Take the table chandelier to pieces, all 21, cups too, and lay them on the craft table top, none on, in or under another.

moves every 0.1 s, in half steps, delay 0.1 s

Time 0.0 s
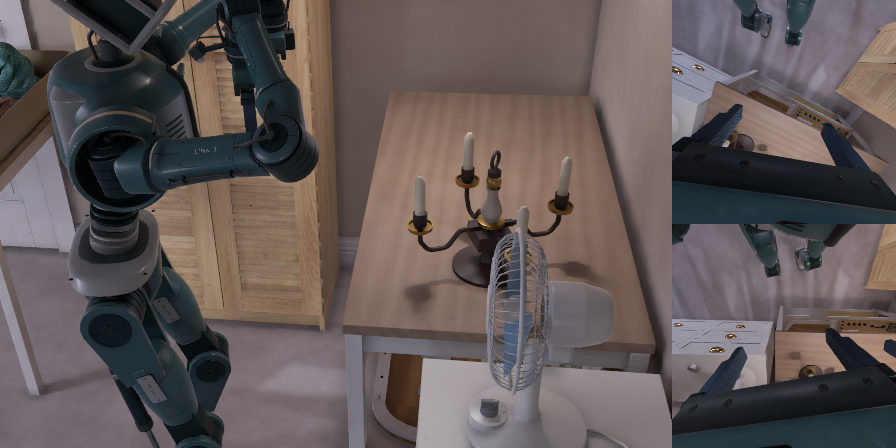C533 R455675606501600498487502599110e475654542 L462682662499600500489499599110e442648732

hold
B503502498
B511509494
B521517488
B531524482
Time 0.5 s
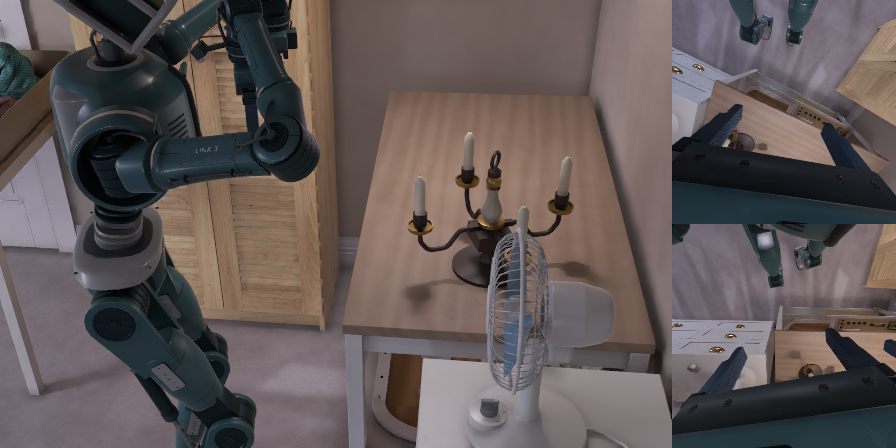C533 R458674608501600499489502599110e478654544 L466681664499600501491499600110e448648735

B536528479
B539530478
B536528479
B530524482
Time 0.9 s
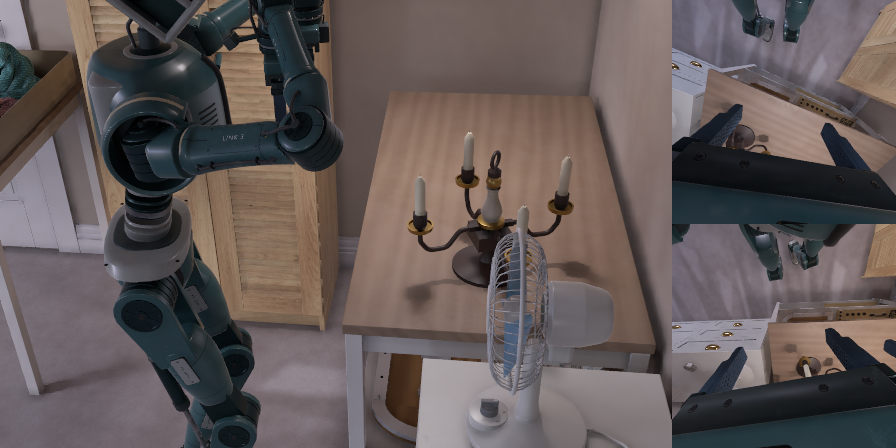C533 R472675618501600498495502600110e487654552 L484682673499600500497500600110e469648744

B521517488
B510508494
hold
B500499500
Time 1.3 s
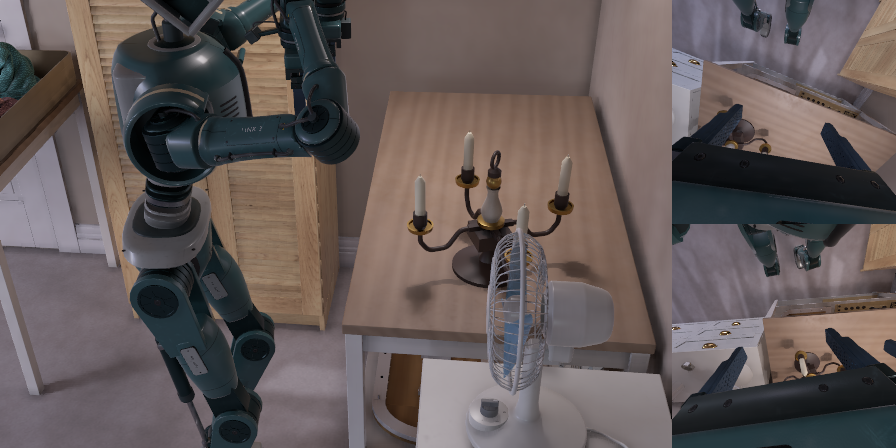C533 R477675621500600498497502600110e491654555 L490682676499600500500500600110e477648748

B501501500
B502502499
B503503498
B504503497
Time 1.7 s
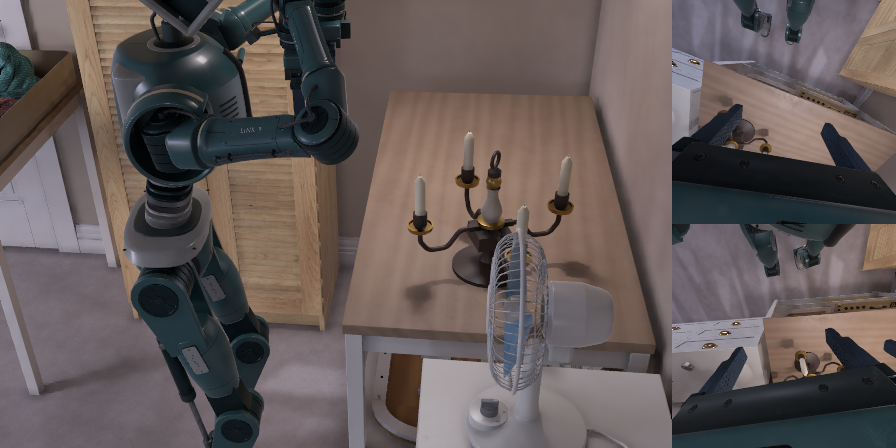C533 R477675621500600498497502600110e491654555 L491682676499600500500500600110e478648748

B505504497
B506504497
B506505497
B506505497
